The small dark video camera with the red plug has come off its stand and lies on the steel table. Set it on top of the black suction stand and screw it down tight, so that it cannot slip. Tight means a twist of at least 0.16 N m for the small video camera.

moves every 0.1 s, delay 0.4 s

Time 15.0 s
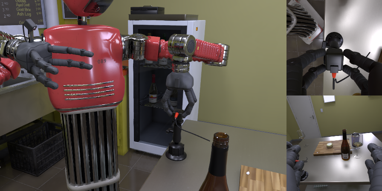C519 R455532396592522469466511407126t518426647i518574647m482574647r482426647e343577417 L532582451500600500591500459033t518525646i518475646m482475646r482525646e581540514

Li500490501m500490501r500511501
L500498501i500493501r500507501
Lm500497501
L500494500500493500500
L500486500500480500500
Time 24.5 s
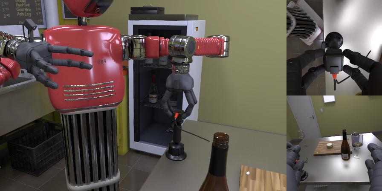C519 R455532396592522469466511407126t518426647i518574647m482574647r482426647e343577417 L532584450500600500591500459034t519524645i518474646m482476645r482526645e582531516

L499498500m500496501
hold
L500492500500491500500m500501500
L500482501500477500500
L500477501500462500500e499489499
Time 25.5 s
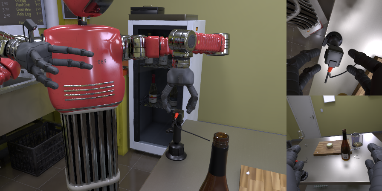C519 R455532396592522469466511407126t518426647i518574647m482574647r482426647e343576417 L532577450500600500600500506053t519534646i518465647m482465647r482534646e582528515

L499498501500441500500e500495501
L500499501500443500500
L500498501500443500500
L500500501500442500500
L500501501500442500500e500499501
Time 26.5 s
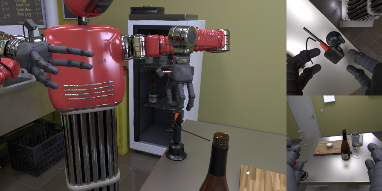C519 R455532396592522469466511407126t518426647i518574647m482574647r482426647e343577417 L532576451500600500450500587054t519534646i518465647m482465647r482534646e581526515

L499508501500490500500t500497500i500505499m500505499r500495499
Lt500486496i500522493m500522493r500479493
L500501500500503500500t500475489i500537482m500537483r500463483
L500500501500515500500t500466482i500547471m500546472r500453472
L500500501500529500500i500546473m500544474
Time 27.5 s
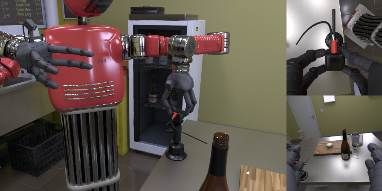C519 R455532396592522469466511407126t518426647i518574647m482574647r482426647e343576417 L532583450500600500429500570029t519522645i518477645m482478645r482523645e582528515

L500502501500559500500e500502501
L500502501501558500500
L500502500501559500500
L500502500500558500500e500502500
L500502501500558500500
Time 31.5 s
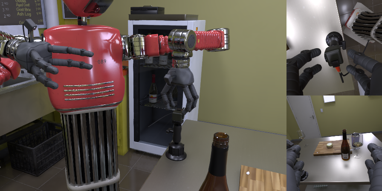C519 R455532396592522469466511407126t518426647i518574647m482574647r482426647e343576417 L532580450500600500414500551045t518530647i518469646m482468646r482532646e581525516

L500501501500512500500t500483494i500523492m500522492r500477492
L500502501500526500500t500472487i500539481m500538481r500462481
L500502501500541500500t500471486i500541478m500539479r500459479e499500499
L500502501500552500500t500474488i500538481m500536482r500463482
L500503500500558500500t500475489i500537482m500535483r500464483
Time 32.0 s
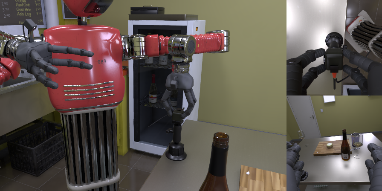C519 R455532396592522469466511407126t518426647i518574647m482574647r482426647e343576417 L532583450500600500411500546031t518523646i518476646m482477646r482524646e581526516

L500503500500560500500i500536483r500465483
L500503500500559500500r500465484e499501498
L500503500501559500500m500534484
L500503500501560500500
L500503500500560500500
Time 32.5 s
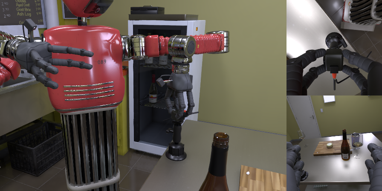C519 R455532396592522469466511407126t518426647i518574647m482574647r482426647e343577417 L532583451500600499478501598029t518522646i518476646m482478645r482523645e582527516

L500502500500560500500e500501500
L500502500500558499500
L500502500500560499500t500476490r500466484
L500502500500560500500
L500502501500558500500t500484494i500524491m500523491r500476491e500500501
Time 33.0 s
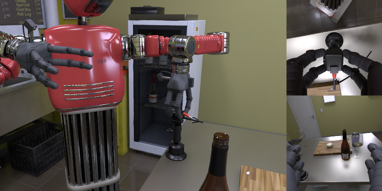C519 R455532396592522469466511407126t518426647i518574647m482574647r482426647e343576417 L532583451500600500571501570029t518522646i518476646m482478645r482523645e582528516

L500502501500552500500t500496499i500506499m500506499r500494499
L500502500500540500500t500501500i500500501m500500501r500500501
L500502500500524500500i500499500m500499500r500501500
hold
Lt500501500i500500499m500500499
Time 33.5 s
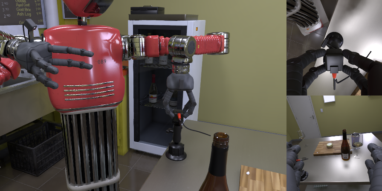C519 R455532396592522469466511407126t518426647i518574647m482574647r482426647e343576417 L532583450500600499598500479030t518523646i518476646m482477646r482524646e582528516

Lt500504500i500498500m500497500r500503500
L500499501t500509500i500493500m500491500r500508500
Lt500510500i500489500m500488500r500511500
Lt500507501i500493501m500492501r500507501
Lm500497501
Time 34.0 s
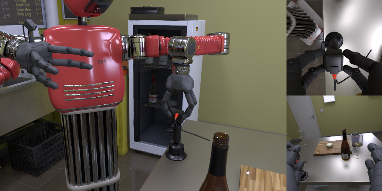C519 R455532396592522469466511407126t518426647i518574647m482574647r482426647e343576417 L532584450500600500591500459036t518525646i518473646m482475646r482526646e582528516

hold
L500497501i500501500r500499500
L500490501500489500500
L499480501500474500500
L499477500500460500500
L500480500500452500500e499491499
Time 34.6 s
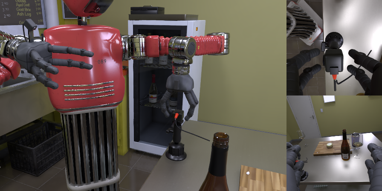C519 R455532396592522469466511407126t518426647i518574647m482574647r482426647e343576417 L532584450500600500591500459055t518535647i518464647m482465647r482536647e582528516

L500487501501448500500e499492499
L500492501501447500500e499493499
L500496501500447500500
L500497500500447500500
L499498501500447500500
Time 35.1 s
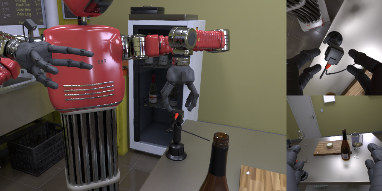C519 R455532396592522469466511407126t518426647i518574647m482574647r482426647e343576417 L532576450500600500597500526054t518535647i518465647m482465647r482535647e581525516

L499499501500447500500
L500499501500448500500e500496502
L500499501500447500500
L500498501500446500500
L499500501500446500500
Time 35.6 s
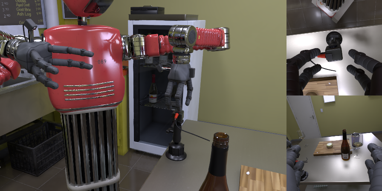C519 R455532396592522469466511407126t518426647i518574647m482574647r482426647e343576417 L532575450500600500537500593054t518535647i518465647m482465647r482535647e581524515

L500504500499447500500e500498502
L500508500499447500500t500499500i500501500m500501500r500499500
L500512501500450500500t500495500i500505500m500505500r500495500
L500515501500455500500t500492500i500508500m500508500r500492500
L500512501500471500500t500490500i500511500m500511500r500489500
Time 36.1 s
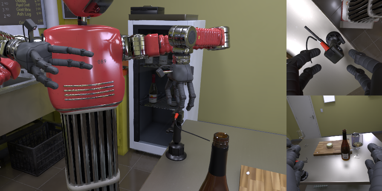C519 R455532396592522469466511407126t518426647i518574647m482574647r482426647e343576417 L532576450500600500447500585054t518535647i518465647m482465647r482535647e581523516

L500507501500488500500t500497499i500504499m500504499r500496499
L499503501t500486496i500520494m500519494r500480494
L499501500t500474489i500536483m500536483r500464483
L500501500499512500500t500465482i500547471m500547471r500452471
L500501500499527500500t500467483i500546473m500545473r500454473
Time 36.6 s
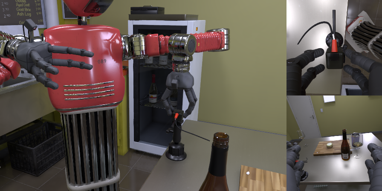C519 R455532396592522469466511407126t518426647i518574647m482574647r482426647e343576417 L532583451500600500407500537036t518526647i518474647m482475647r482526647e581525516

L500501500500542500500t500468484i500544474m500544474r500455474e500500500
L500502500500552500500t501469485i500544475m500543475r500457475
L500503500500558500500t501470485m500543476r500457476
L500503500500560500500e499502498
L499503500500560500500t500470486i500543476
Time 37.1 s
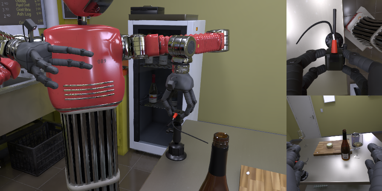C519 R455532396592522469466511407126t518426647i518574647m482574647r482426647e343576417 L532583451500600500424500565029t518522645i518477645m482478645r482523645e581525516

L499503500500560500500
L499503500500560500500e500502499
L499503501500560500500
L499503501500560500500
L499503501501559500500
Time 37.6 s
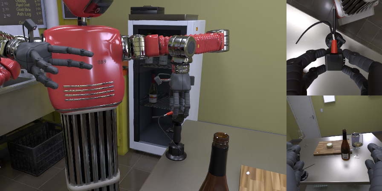C519 R455532396592522469466511407126t518426647i518574647m482574647r482426647e343577417 L532583450500600499516501599029t519522645i518477645m482478645r482523645e582526516

L499503501501560499500e500501498
L500503501500560500500
L500503501500555500500
L500503501500548500500t500471486m500542477r500458477
L500503501500537499500
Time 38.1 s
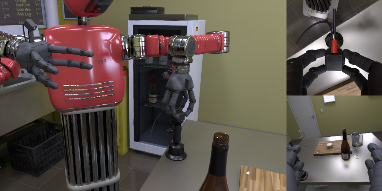C519 R455532396592522469466511407126t518426647i518574647m482574647r482426647e343576417 L532584450500600500593500536029t519522645i518477645m482478645r482523645e582527516

L500503501501526500500e501499501
L500503501501518500500
L500503501500513500500
L500503501500509499500
hold
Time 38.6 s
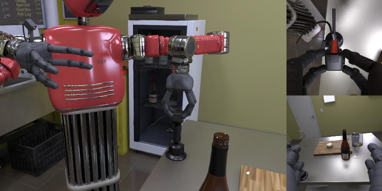C519 R455532396592522469466511407126t518426647i518574647m482574647r482426647e343576417 L532584450500600500593500464029t519522645i518477645m482478645r482523645e582527516

hold
hold
hold
L501502501500500500500t500482493i500528489m500527489r500472489
L501500501500499500500t500497499i500505499m500505499r500495499
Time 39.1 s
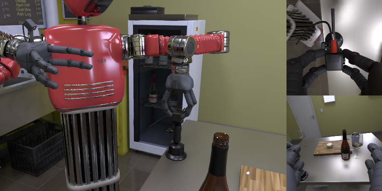C519 R455532396592522469466511407126t518426647i518574647m482574647r482426647e343576417 L532584450500600500589500454029t519522645i518477645m482478645r482523645e582527516

Lt500501500i500500501m500500501r500500501
L500500501m500501500
L500499501i500500499m500501500r500501500
L500496501501500500500t500500499i500500499m500500499
L500483501501497500500t500503500i500497499m500497499r500503499
L500468501499493500500t500509501i500492501m500490500r500508500
L501452499497488499500t500514501i500488501m500485500r500512500
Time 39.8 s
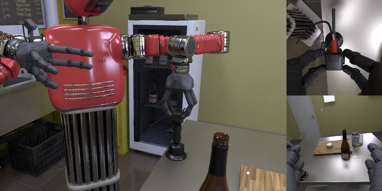C519 R455532396592522469466511407126t518426647i518574647m482574647r482426647e343576417 L532583450500600499589500455034t519524645i518475646m482476646r482525646e582527516

L501444498494485497500t500514501i500487501m500485501r500513501e497478501
L503446494487483495500t500512501i500488501m500488501r500512501e497478506
L504457491481484493500i500491500m500492500r500509500
L506469489478486493500m500496500r500505500
L506477488476488492500
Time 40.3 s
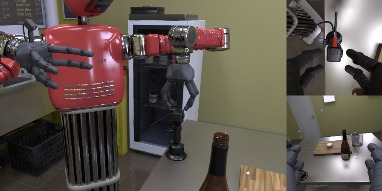C519 R455532396592522469466511407126t518426647i518574647m482574647r482426647e343576417 L532569450501600497594498466054t519536646i518465646m482465646r482535646e581521516

L505487489479492493500
L504492492483495494500
L503496496490498496500
hold
hold
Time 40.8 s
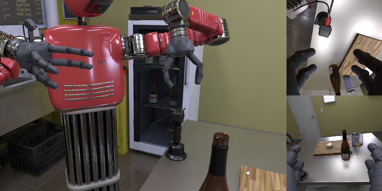C519 R455532396592522469466511407126t518426647i518574647m482574647r482426647e343576417 L535552444517592465598480495074t519545647i518455647m482455646r482545647e581517522

hold
hold
hold
hold
hold
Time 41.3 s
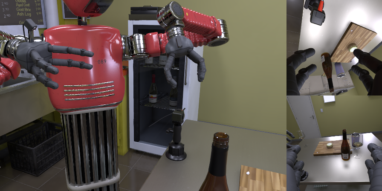C519 R455532396592522469466511407126t518426647i518574647m482574647r482426647e343576417 L536551442522586455597475500074t519545647i518454647m482455646r482545647e581518523

hold
hold
hold
hold
hold
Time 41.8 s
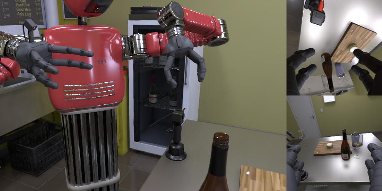C519 R455532396592522469466511407126t518426647i518574647m482574647r482426647e343576417 L536551442522586455597475500074t519545647i518454647m482455646r482545647e581518523

hold
hold
hold
hold
hold
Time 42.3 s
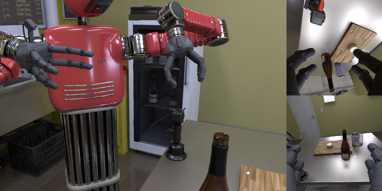C519 R455532396592522469466511407126t518426647i518574647m482574647r482426647e343576417 L536551442522586455597475500074t519545647i518454647m482455646r482545647e581518523

done
